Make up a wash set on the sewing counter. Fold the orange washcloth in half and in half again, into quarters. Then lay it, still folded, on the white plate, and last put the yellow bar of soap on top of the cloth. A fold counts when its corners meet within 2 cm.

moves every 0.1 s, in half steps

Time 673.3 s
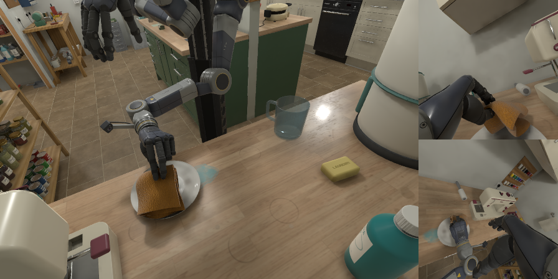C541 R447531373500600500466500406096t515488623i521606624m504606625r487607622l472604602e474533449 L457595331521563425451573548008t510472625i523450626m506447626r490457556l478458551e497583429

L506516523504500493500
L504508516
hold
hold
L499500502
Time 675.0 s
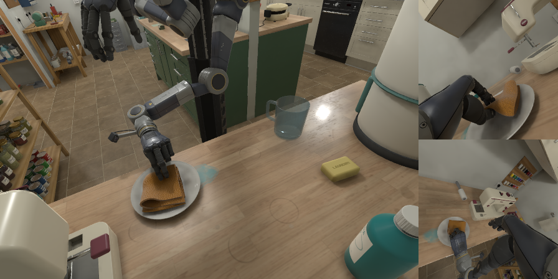C541 R447531373500600500466500406096t515488623i521606624m504606625r487607622l472604602e474533449 L454611344534570437466571561009t512473625i523450626m506448626r490457556l478458551e495584433

hold
hold
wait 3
L500498500
hold
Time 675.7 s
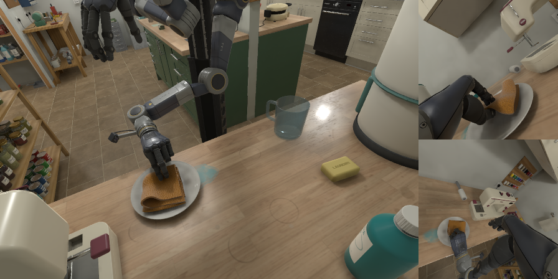C541 R447531373500600500466500406096t515488623i521606624m504606625r487607622l472604602e474533449 L453611344534571438466571562009t512473625i523450626m506448626r490457556l478458551e494584433

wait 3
L501502502502500501500t504481495i499508497m500507497
L501504502504500501500t504492498i501496501m500495500r500502502l500501501
L501506502504500501500t503510500i502475502m500476501r500504505l501502505
L502504501503500503500t503521500i500464501m500465500r500501506l501503506
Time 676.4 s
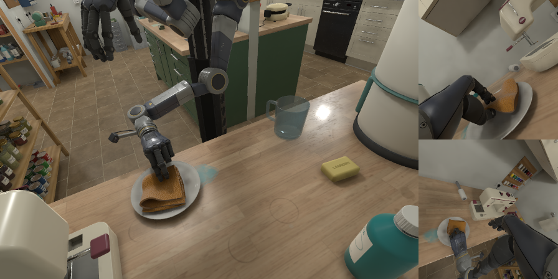C541 R447531373500600500466500406096t515488623i521606624m504606625r487607622l472604602e474533449 L454612344533572439466569563017t513474625i525443627m507440626r490459558l478459552e495584433

L500502500505500504500t502524499i499468498m499469498r500501505l501502507
L499498502t501516499i498481497m500483498
L499500504504500501500t501516499i499492498r500500502l500500502
L498500506506500502500t500515499r500500502l500500501
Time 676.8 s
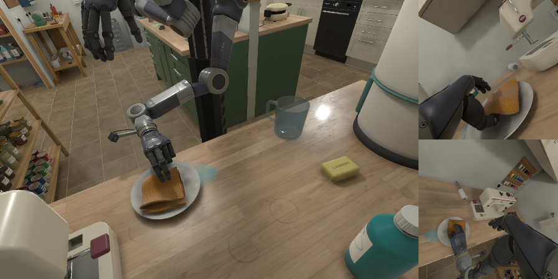C541 R447531373500600500466500406096t515488623i521606624m504606625r487607622l472604602e474533449 L454612343532574441464567565060t515487624i524413626m506411625r490460563l479461559e495584433

L498500506506500502500t500516499r500500502
L498502508504500501500t499516498r500500502
L498500508506500502500t499515498r500500502
L497500510508500502500t499515498
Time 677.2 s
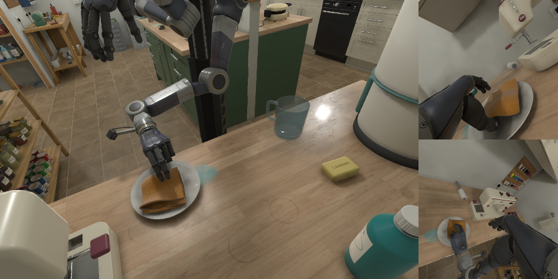C541 R447531373500600500466500406096t515488623i521606624m504606625r487607622l472604602e474533449 L453611344531577444463564568069t515495624i524411625m506410625r490459565l478461560e495584433

L497500510505500504500
L495498509505500504500
L495498511508500502500t500509499
L495494511508500502500t500507499
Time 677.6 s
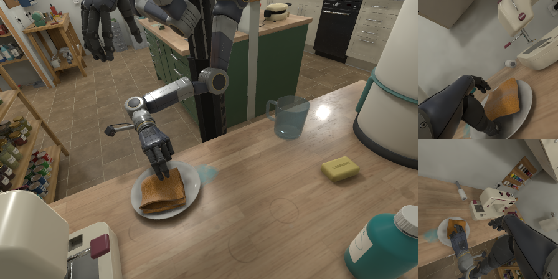C541 R447531373500600500466500406096t515488623i521606624m504606625r487607622l472604602e474533449 L453610346528581448461559571075t515501623i524411625m506410625r490460566l478461560e495585433

L495490511509500505500t500504500
L495484509510500507500t500501500
L498478508512500508500t500497500
L499472504516500509500t500493501
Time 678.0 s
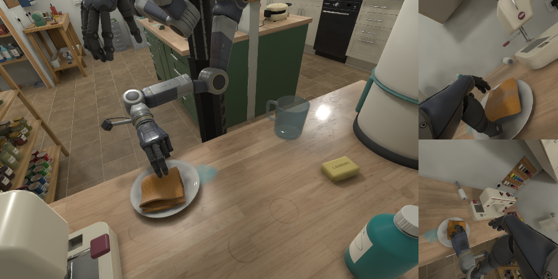C541 R447531373500600500466500406096t515488623i521606624m504606625r487607622l472604602e474533449 L452608347525586455459551575078t515504623i524411625m506410625r490460566l478461560e494585434

L500466500520500510500t500493501
L502462499521500513500t500494501
L504458493523500513500
L507460490523500513500
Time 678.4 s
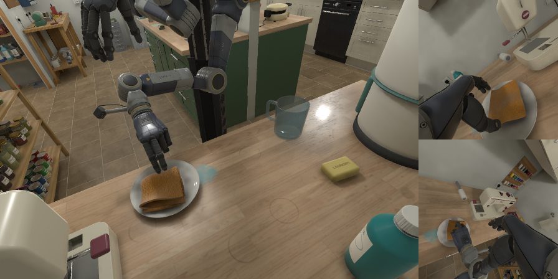C541 R447531373500600500466500406096t515488623i521606624m504606625r487607622l472604602e474533449 L452600347517594470455535582070t515496624i524411625m506410625r490460566l478461560e493582431

L508466488522500511500
L508474488516500509500
L504484493509500505500
hold
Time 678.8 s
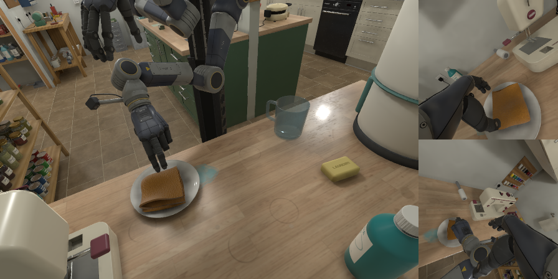C541 R447531373500600500466500406096t515488623i521606624m504606625r487607622l472604602e474533449 L453595345510598482453521586070t515496624i524411625m506410625r490460566l478461560e490579427

hold
hold
Lt500501500i500498500
Lt500511499i499487497m500493499r500501505l501500501
Lt500526495i498475492m499479495r498491529l501500515
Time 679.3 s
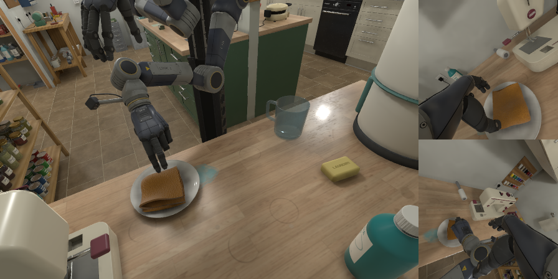C541 R447531373500600500466500406096t515488623i521606624m504606625r487607622l472604602e474533449 L453595345510598482453521586081t515501624i523403624m507407624r490460569l479462560e490579426

Lt500535486i498466484m498468489r496456547l497479541
Lt501529484i498475487m498470487r496421536l490439540
Lt500517486i499483489r496421511l490416509
Lm499489493r502454494l493434484
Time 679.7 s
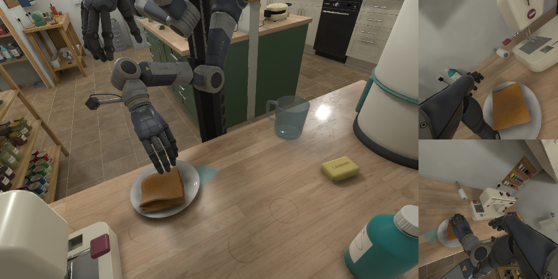C541 R447531373500600500466500406096t515488623i521606624m504606625r487607622l472604602e474533449 L453595345510598482453521586096t516535608i521372609m505374611r485382611l470392599e490579426

Lr502484493l498469479
Lr502492495l500491490
L509504497504506501500t500499501i500501501m500502501r501496499l501499499
L523514486511516505500t500496503i500503502m500503502r500498500
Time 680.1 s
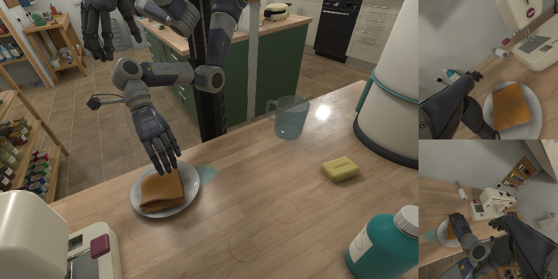C541 R447531373500600500466500406096t515488623i521606624m504606625r487607622l472604602e474533449 L454596344509598484456519588096t515536607i521371607m504371609r488371606l469376585e491579426

L535526479515522507500t500499501i500501501m500501501
L538534478515526507500t500496503i500503502m500501501
L532542483513522506500t500501500i500501500
L520550489509514505500t500497503i500502502m500502501
